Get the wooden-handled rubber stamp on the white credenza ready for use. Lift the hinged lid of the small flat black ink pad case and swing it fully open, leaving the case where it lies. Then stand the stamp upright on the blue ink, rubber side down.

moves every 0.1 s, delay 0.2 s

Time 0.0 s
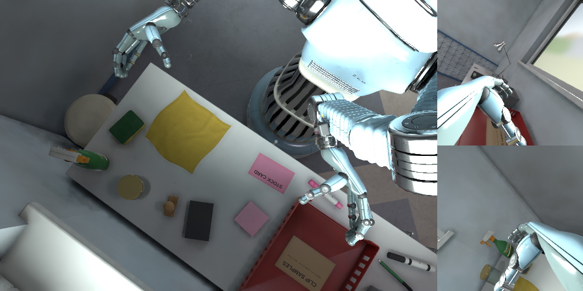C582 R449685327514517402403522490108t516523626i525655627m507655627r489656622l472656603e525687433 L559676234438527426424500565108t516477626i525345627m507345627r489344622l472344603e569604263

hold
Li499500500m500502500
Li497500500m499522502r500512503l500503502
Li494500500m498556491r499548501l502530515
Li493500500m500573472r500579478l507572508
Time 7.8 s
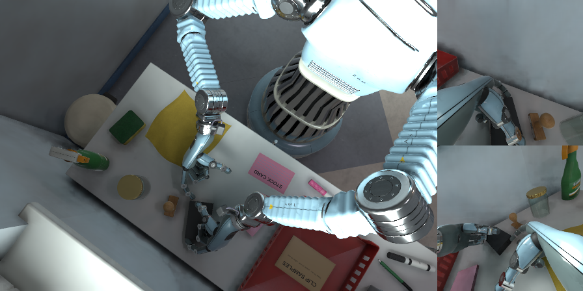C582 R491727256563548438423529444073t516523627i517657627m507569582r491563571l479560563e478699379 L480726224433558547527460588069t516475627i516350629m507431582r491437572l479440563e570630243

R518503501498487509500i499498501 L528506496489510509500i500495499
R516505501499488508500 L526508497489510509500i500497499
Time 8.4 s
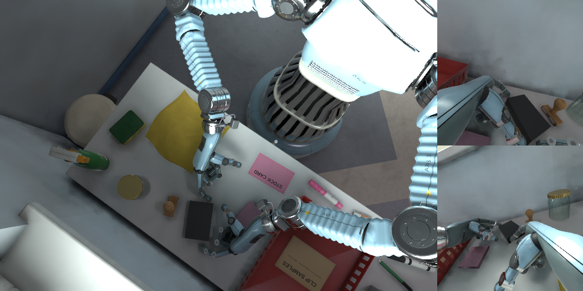C582 R501730257567557453435514425072t516523627i516655628m507569582r491563571l479560563e476696380 L496730223433558546547485587071t516475627i516345627m507431582r491437572l479440563e592643229

R499499496 L500499505
R499497498e496496497 L500497503
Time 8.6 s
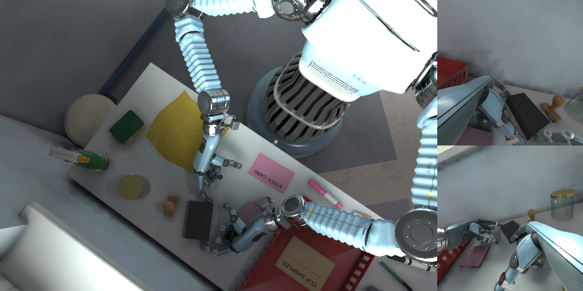C582 R501730255567557453436514425072t516523627i516655628m507569582r491563571l479560563e475696379 L496730224433558546547486587071t516475627i516345627m507431582r491437572l479440563e594645228

R499494499i500501499 L499494502
R498492500i500502499 L498492501i500503501
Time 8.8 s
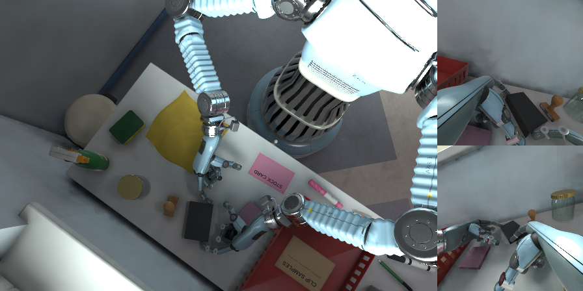C582 R501730255567558453436514425072t516523627i516654628m507569582r491563571l479560563e475696378 L496730225433558546547486587072t516475627i516343626m507431582r491437572l479440563e594645228

R497489500i500503499 L497490501
R495487501i500503499 L495487501i500503502
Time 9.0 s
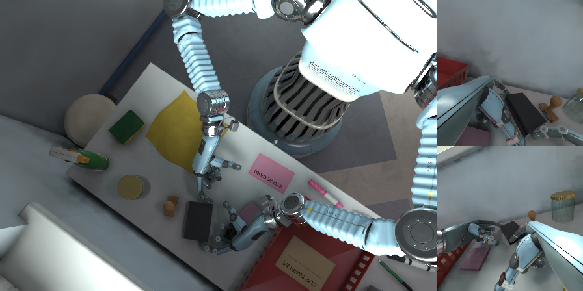C582 R500728255567558453436514425071t516523627i516653628m507569582r491563571l479560563e474695378 L496728225432558546547486587072t516475627i516343626m507431582r491437572l479440563e594644229

R492485501 L492485502i501504502
R489484501 L489485503
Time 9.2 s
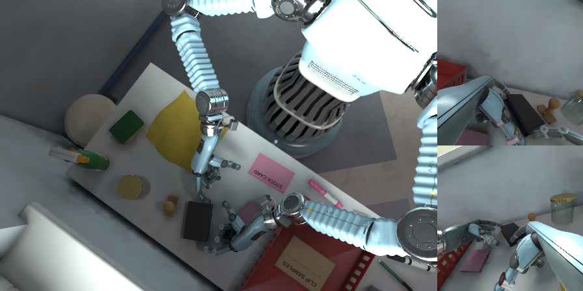C582 R499726255567558453436514425072t516523627i516654628m507569582r491563571l479560563e473693378 L495726225432558546547486587072t516475627i516343626m507431582r491437572l479440563e593642229

R486484502i501503499 L486485503
R483486502 L483486503i500504502
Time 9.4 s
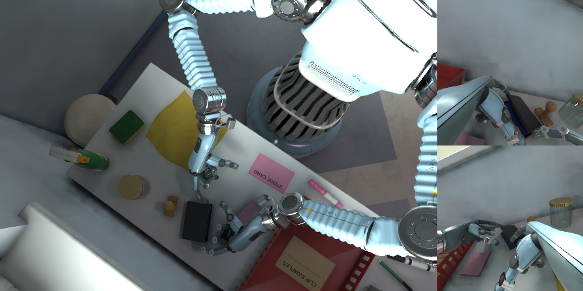C582 R497723255567558453435514425072t516523627i516654628m507569582r491563571l479560563e472690378 L493723225432558546547486587072t516475627i516343627m507431582r491437572l479440563e592640230

R483489503 L483489503i500504502
R490494506 L489494498i500505502
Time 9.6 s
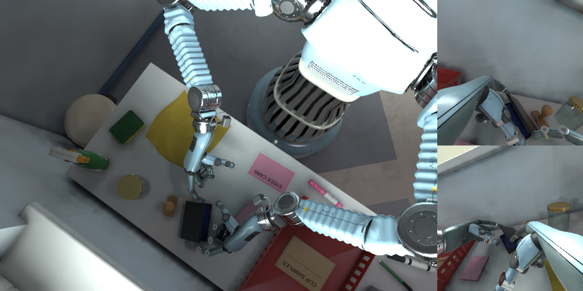C582 R494719256567558453435514425072t516523627i516654628m507569582r491563571l479560563e470686379 L490719225432558546547486587072t516475627i517344627m507431582r491437572l479440563e590637231

R498497510i501504499 L498500493
R504496517i500502499 L510506494
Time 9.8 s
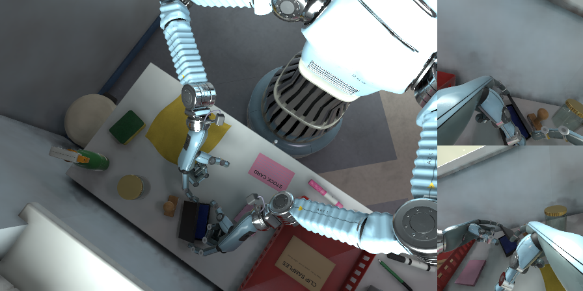C582 R490717256567558453435514425072t516523627i516655628m507569582r491563571l479560563e469682380 L486718226433558546547486587071t516475627i516344627m507431582r491437572l479440563e588635232

R505493520500500501500i500499500 L519511500i500498499
R502488517500502503500 L515508509i500497499
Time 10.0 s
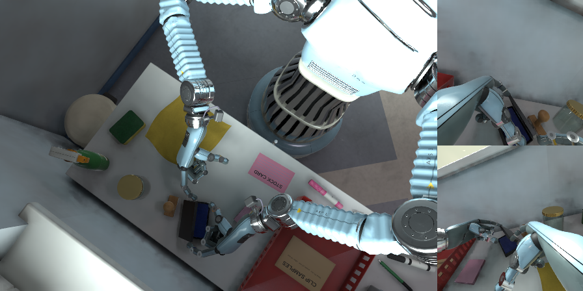C582 R491717259567558453435514425074t516523627i517658627m507569582r491563571l479560563e469680382 L487718224433558546547486587069t516475627i516348629m507431582r491437572l479440563e587636232

R498484510500504505500i499498501e501489509 L506502514
R498489505500503503500 L501499511
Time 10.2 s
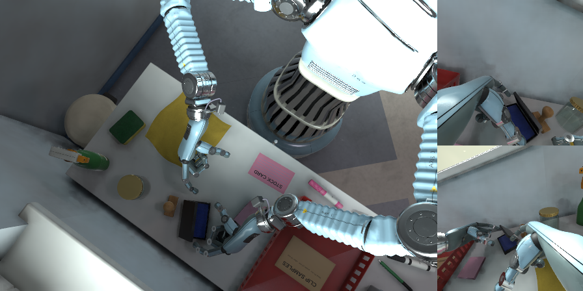C582 R491715264566558453435513425073t516523627i517657627m507569582r491563571l479560563e470677386 L491721225433558546547486587070t516475627i516347628m507431582r491437572l479440563e590637231

R500496501500501501500
hold
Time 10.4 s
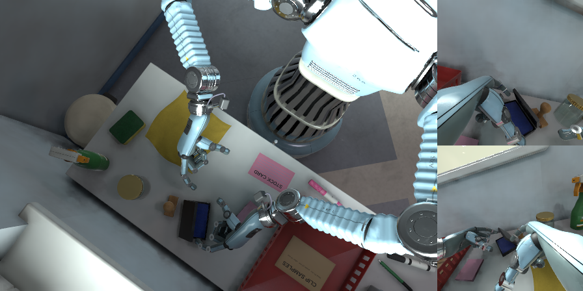C582 R491712265563560451432511427073t516523627i517656627m507569582r491563571l479560563e470675388 L492721227432558546547486587070t516475627i516346628m507431582r491437572l479440563e590637231

hold
hold
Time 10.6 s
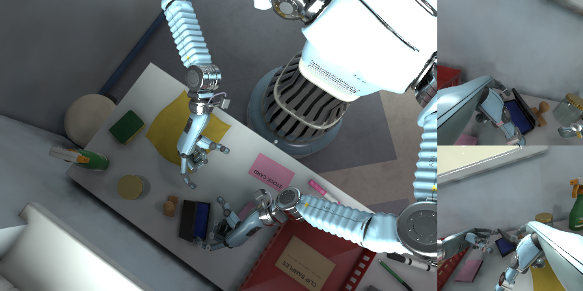C582 R490711265562561450432511428072t516523627i516655628m507569582r491563571l479560563e470674389 L492721228433558546547486587071t516475627i516345628m507431582r491437572l479440563e590637231

hold
Ri501500500m500500501 L501500500
Ri503500500m499505512
Ri507500500m498525535
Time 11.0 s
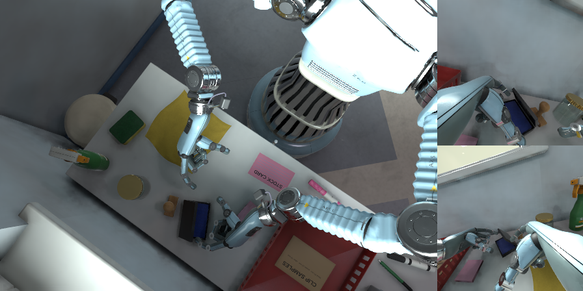C582 R491712265562561451432511428072t516523627i516655628m507569582r491563571l479560563e470674388 L492721228433558546547486587071t516475627i516345628m507431582r491437572l479440563e590637231

Ri508500500m498560545
Ri507500500m501580532
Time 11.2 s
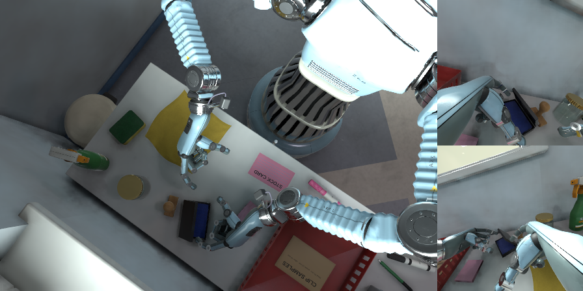C582 R491712265562561451432511428073t516523627i518655628m507571589r491563571l479560563e470674388 L492721228433558546547486587071t516475627i516345628m507431582r491437572l479440563e590637231

Rm502562511
Rm502532498
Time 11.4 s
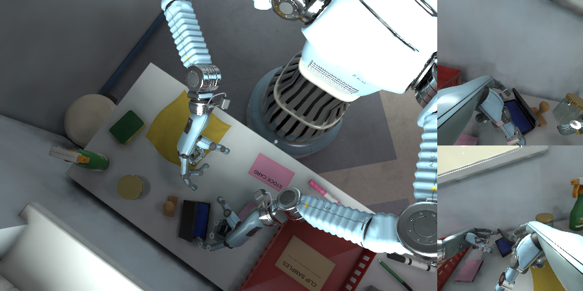C582 R491712265562561451432511428091t516523627i523655628m505606625r491563571l479560563e470674388 L492721228433558546547486587071t516475627i516345628m507431582r491437572l479440563e590637231

Rm500510498
Rm500503499
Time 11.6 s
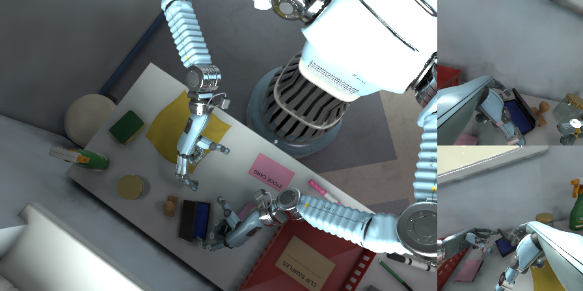C582 R491712265562561451432511428108t516523627i526655628m507650629r491563571l479560563e470674388 L492721228433558546547486587071t516475627i516345628m507431582r491437572l479440563e590637231

hold
hold
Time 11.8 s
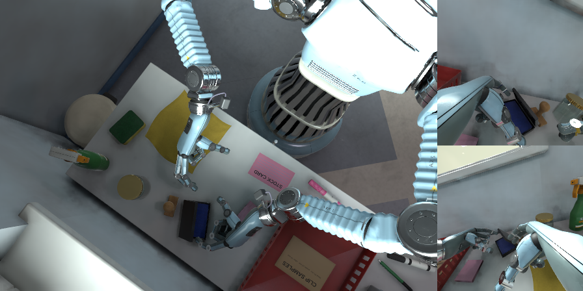C582 R491712265562561451432511428108t516523627i526655628m507655628r491563571l479560563e470674388 L492721228433558546547486587071t516475627i516345628m507431582r491437572l479440563e590637231

R499499500t500501500i500499500m500499500
R495498498500502502500t500508502i500488500m500488500
R491497495500503503500t500510502
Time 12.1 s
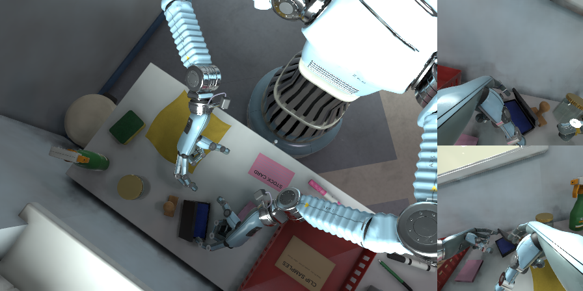C582 R491712265562561451432511428108t516523627i526655628m507655627r491563571l479560563e470674388 L492721228433558546547486587071t516475627i516345628m507431582r491437572l479440563e590637231

R486495492500504505500t500510500i500489500m500488500
R481493490500506506500t500512499i500489499m500488500
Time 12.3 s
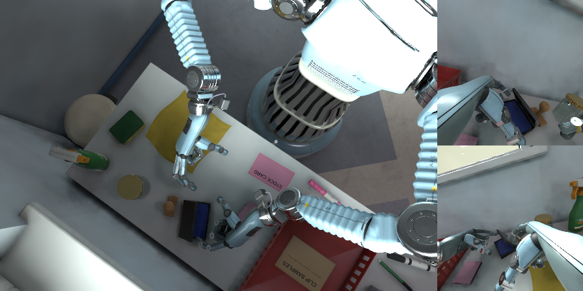C582 R489711264560562449430509429105t516527628i526648628m507648627r491563571l479560563e470675388 L492721228433558546547486587071t516475627i516345628m507431582r491437572l479440563e590637231

R479492490500507507500t500511499i500489500m500488500
R478492489501507507500t500507500i500489500m500488500
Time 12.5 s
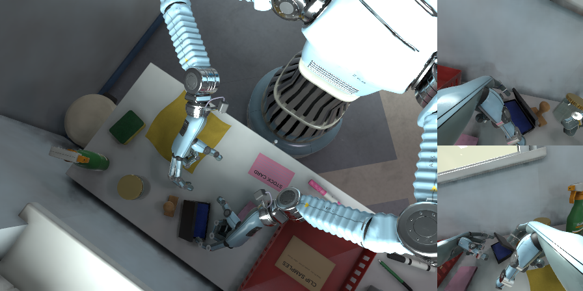C582 R486710263557564448429508430094t516532628i526643628m507643627r491563571l479560563e469675387 L492721228433558546547486587071t516475627i516345628m507431582r491437572l479440563e590637231

R477492489501507507500i500495500m500495500
R477492489500507508500t500504499i500495500m500495500
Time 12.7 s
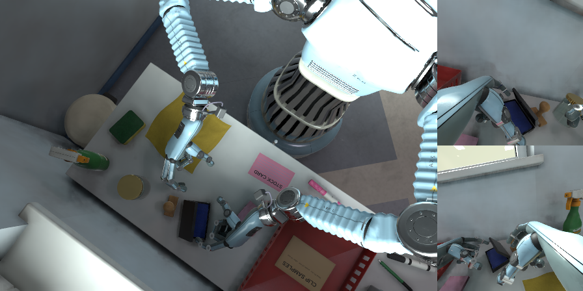C582 R481709261551567446425504434080t516539629i526636627m507635627r491563571l479560563e469677384 L492721228433558546547486587071t516475627i516345628m507431582r491437572l479440563e590637231

R477493489500507508500t500507500i500496500e497506486
R478495488500507508500t500501500i500499500m500499500e497506484
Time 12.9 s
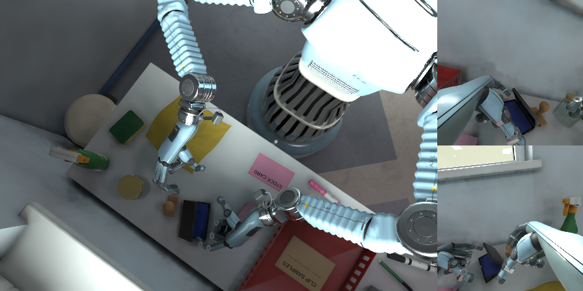C582 R474707257543570443421499439071t516542628i526630628m507629627r491563571l479560563e468678381 L492721228433558546547486587071t516475627i516345628m507431582r491437572l479440563e590637231

R478497486500507508500t500506500i500495500m500495499r500500497l501500497
R479499486500507507500i500499500m500499500r500500501l501500500
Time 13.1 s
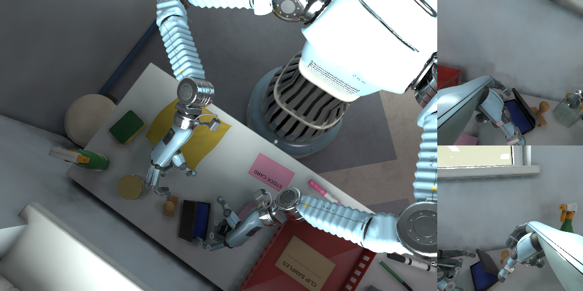C582 R469706255536573441418495443066t516545628i526628628m507627627r491563571l479560563e468679378 L492721228433558546547486587071t516475627i516345628m507431582r491437572l479440563e590637231

R484504486500506507500r500500501
R489507487500505506500t500501500i500501500
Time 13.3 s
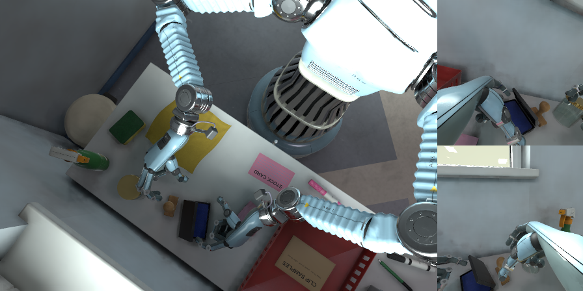C582 R464705251529575440416490447062t516547628i526626627m507625627r491563570l479561562e467681374 L492721228433558546547486587071t516475627i516345628m507431582r491437572l479440563e590637231

R495508490500504504500t500505500i500496500m500497500r500500498l501500498
R499508494500503503500t500502500i500500499m500501500r500501500l500500499
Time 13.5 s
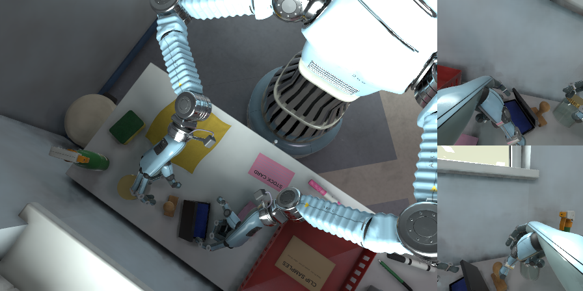C582 R461706249524576439414487450060t516549628i526626628m507625627r491563571l480560563e468684370 L492721228433558546547486587071t516475627i516345628m507431582r491437572l479440563e590637231

R500504497499502502500t500503500i500498500m500498500r500500499l500500498
Rt500500499i500502500m500502500r500500501l501500501
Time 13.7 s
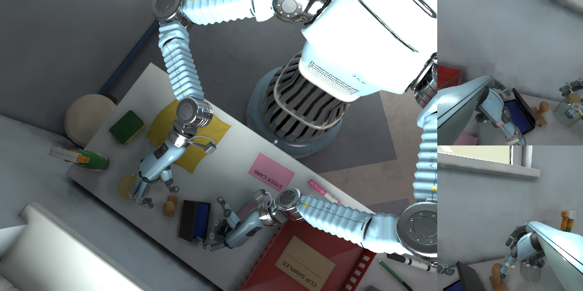C582 R459709246519577439413484453057t516551628i526625627m507624627r491563571l480560562e468687367 L492721228433558546547486587071t516475627i516345628m507431582r491437572l479440563e590637231

Rl501500501
hold
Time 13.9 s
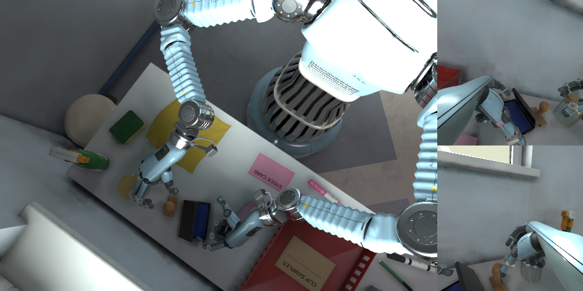C582 R459709246517576438413482454056t516552628i526625627m507625627r491563571l479560562e469689366 L492721228433558546547486587071t516475627i516345628m507431582r491437572l479440563e590637231

R501501500t500504500i500496500m500496500
R502507497t500502500i500498500m500498500l501500499
R503514493t500502500i500496500m500496500l501500500
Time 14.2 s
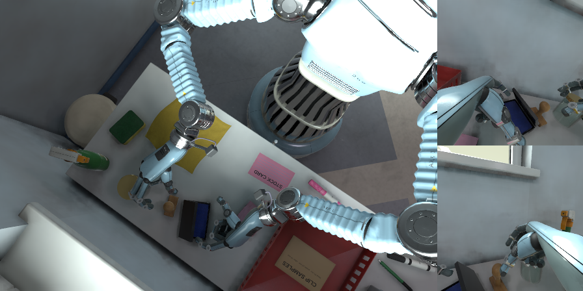C582 R459709246517576438413482454055t516554628i526626627m507626627r491563571l480560563e469689366 L492721228433558546547486587071t516475627i516345628m507431582r491437572l479440563e590637231

R503518490501500500500t500503500i500499500m500499500l501500499e505510491
R503520490i500496500m500496500l500501500e505510490
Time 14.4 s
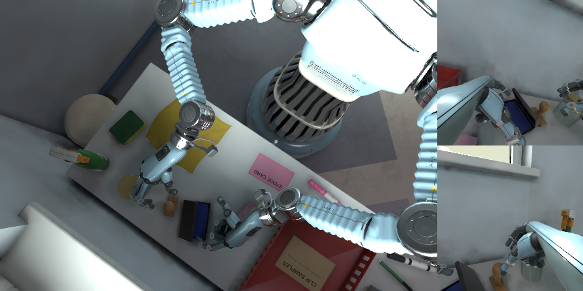C582 R459710246517576438413482454052t516555628i526624627m507624627r491563571l479560563e470690365 L492721228433558546547486587071t516475627i516345628m507431582r491437572l479440563e590637231

R503517491i500499500m500499500
R503514492t500503499i500496500m500496500
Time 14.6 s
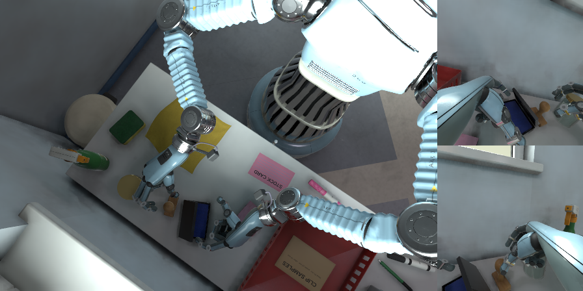C582 R460715243517577438413483454049t517556628i526622627m507622627r491563571l480560563e471693363 L492721228433558546547486587071t516475627i516345628m507431582r491437572l479440563e590637231

R502510495t500501500i500499500m500499500l501500500
R501506497t500502500i500497500m500497500
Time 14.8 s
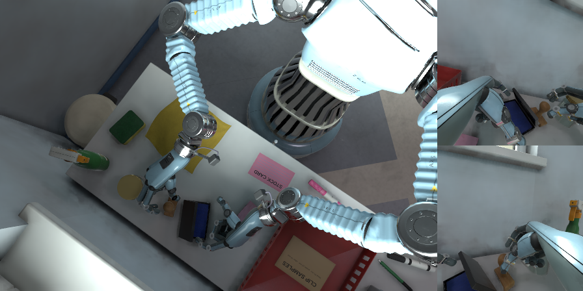C582 R461718241517577439413483454046t517558628i526621627m507621627r491563571l479561562e472695361 L492721228433558546547486587071t516475627i516345628m507431582r491437572l479440563e590637231

R501503498t500502500i500498500
Rt499500500i500499500m501500500
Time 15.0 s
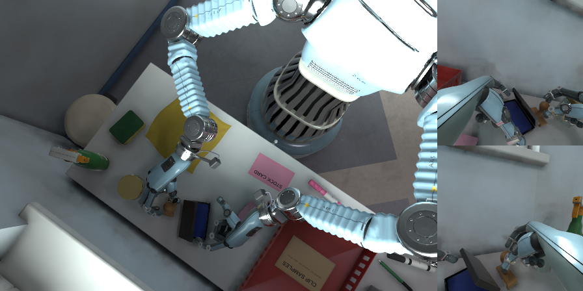C582 R461721240517577438413483454043t517560627i526619627m507619627r491563571l479561562e473697360 L492721228433558546547486587071t516475627i516345628m507431582r491437572l479440563e590637231

Rt500502500i500499500m500499500r499500499
Rt500504499i500495500m500495500r499500500
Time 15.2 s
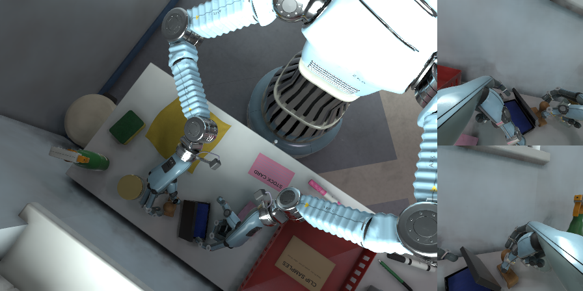C582 R461722239517577438413483454041t517560628i526618627m507618627r491563571l480561562e473698360 L492721228433558546547486587071t516475627i516345628m507431582r491437572l479440563e590637231

Rt500504499
Rt500504499m500495500
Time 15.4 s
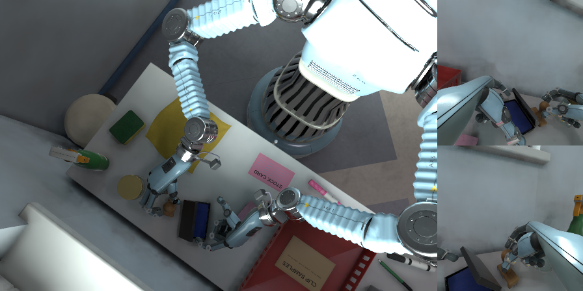C582 R461722239517577438413483454040t516561627i526618627m507618627r491563571l480561562e473698360 L492721228433558546547486587071t516475627i516345628m507431582r491437572l479440563e590637231

Rt500502500m500498500
Rt500504500i500495500m500495500
